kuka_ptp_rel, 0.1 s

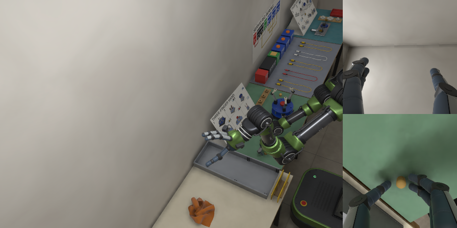R joints -45 25 38 17 -24 157, 461 180 821, 0 0 -100, -57 -83 0, 36, tips 0 -27 145, 12 26 147, -12 26 147. L joints 58 58 107 -4 -107 -7, 451 813 1666, 55 83 12, -4 17 -98, 126, tips 0 75 145, 12 -74 147, -12 -74 146. Torso joints 817. Base. Camera 43 1325 2592, 50 -47 -72, -81 -56 -20

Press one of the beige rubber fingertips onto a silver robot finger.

R: GRIP(34.1)
R: SET_thumb({thumb_x 0.0, thumb_y 1.7, thumb_z 0.0})
R: SET_index({index_x 0.0, index_y -2.3, index_z 0.0})
R: SET_middle({middle_x 0.0, middle_y -2.1, middle_z 0.0})
